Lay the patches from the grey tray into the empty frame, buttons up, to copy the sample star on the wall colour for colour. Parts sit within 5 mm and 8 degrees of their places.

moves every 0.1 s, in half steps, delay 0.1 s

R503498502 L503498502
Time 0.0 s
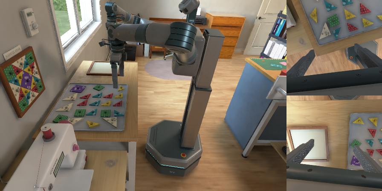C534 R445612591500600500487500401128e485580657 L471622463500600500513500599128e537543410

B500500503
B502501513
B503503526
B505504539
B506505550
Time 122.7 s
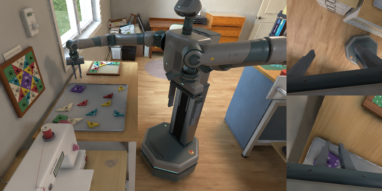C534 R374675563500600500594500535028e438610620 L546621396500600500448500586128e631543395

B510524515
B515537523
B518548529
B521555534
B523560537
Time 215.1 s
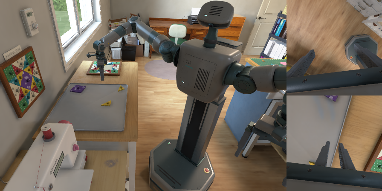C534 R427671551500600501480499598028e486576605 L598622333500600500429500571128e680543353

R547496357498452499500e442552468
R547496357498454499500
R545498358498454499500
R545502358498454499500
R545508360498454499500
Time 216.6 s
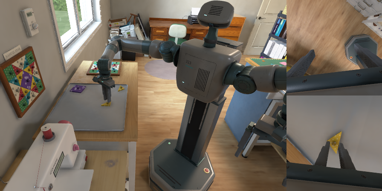C534 R445679494501600501424500565028e457604578 L598622333500600500429500571128e681543353

R502500501
R502498501500500500500
R503504499
R501516498
R501524498
R501526498
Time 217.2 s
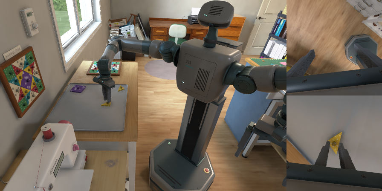C534 R445680494500600501424500565028e457605577 L598622333500600500429500571128e681543353

R501520498
R503514499
R502508501
hold
hold
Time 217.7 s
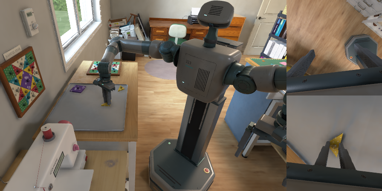C534 R445684494500600501424500565028e457606577 L598622333500600500429500571128e681543353

hold
R502498501500500500479
hold
hold
hold
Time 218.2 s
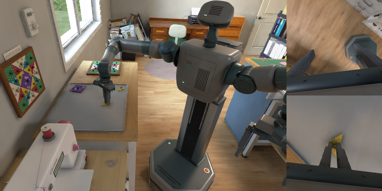C534 R445684494500600501424500565014e457606577 L598622333500600500429500571128e681543353

R502492501
R502482501
R501468503
R501454507
R497446517
R496444532
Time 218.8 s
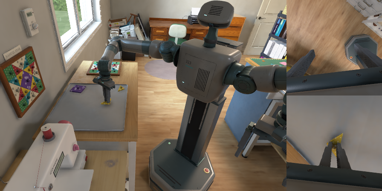C534 R445678495500600501424500565014e457604578 L598622333500600500429500571128e681543353

R494450556
R492462580
R487474605
R486486625
R483494637e588420585
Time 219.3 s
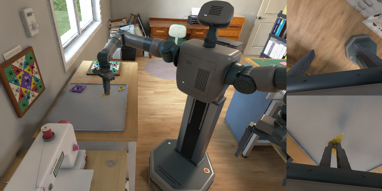C534 R443671510500600501424500565014e467592591 L598622333500600500429500571128e681543353

R483496642
R482498643
R481498645
R481498645
R481498645500498500500
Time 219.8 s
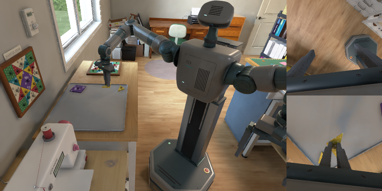C534 R439671539501600500424500565014e485577605 L598621333500600500429500571128e680543353

R483496646e575452534
R485496647e573466534
R485496647e563470526
R483496646e556478522
R483498646e548482517
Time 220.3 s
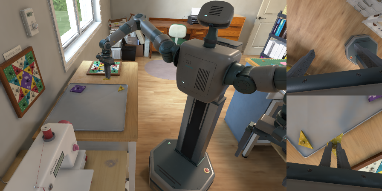C534 R435671568501600500423501564014e499569611 L598621333500600500429500571128e680543353

R483498646e541490516
R483498646e535498515
R484498649e529504514
R484500649e521510512
R484502649502498501500e513516510
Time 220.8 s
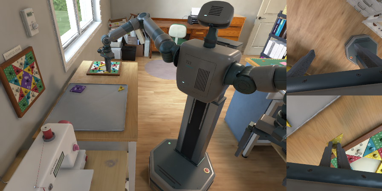C534 R431671597501600500423501564014e506569614 L598621333500600500429500571128e680543353

R483508642e503522506
R484512633e495528504
R487518614
R492520594
R495518571
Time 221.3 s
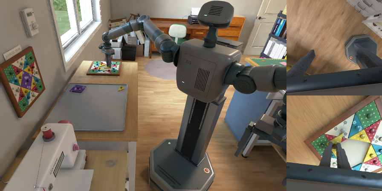C534 R427674623501600500423501564014e505574615 L598621333500600500429500571128e680543353

R496514548
R498508529
R499504513502500501500
hold
hold
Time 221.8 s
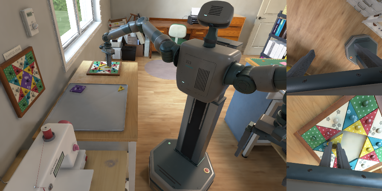C534 R427676629501600501423500564014e504576615 L598621333500600500429500571128e680543353

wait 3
R504496500
hold
hold
R503496499
hold
hold
R501510498
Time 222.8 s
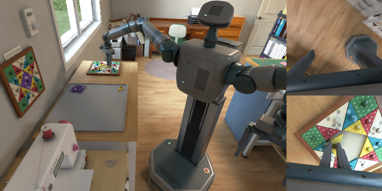C534 R427676629500600501423500564014e504576615 L598621333500600500429500571128e680543353

R501522498
R499530497
R501530498
R504522497
R507516495
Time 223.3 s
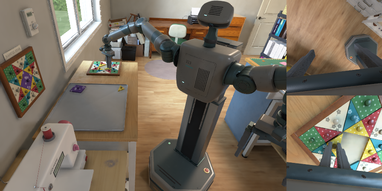C534 R426681629501600501423500564014e502578614 L598621333500600500429500571128e680543353

R507510495
R506506497500498500515
R504502500500498500514
hold
hold
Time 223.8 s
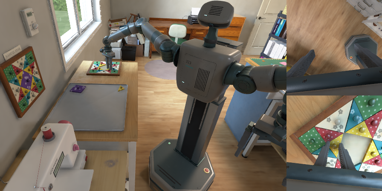C534 R427683628501600501422500563028e502578614 L598621333500600500429500571128e680543353

hold
R503488499
R503478499
R504464497500502500500
R505456491
R512452479500508500500e525476505
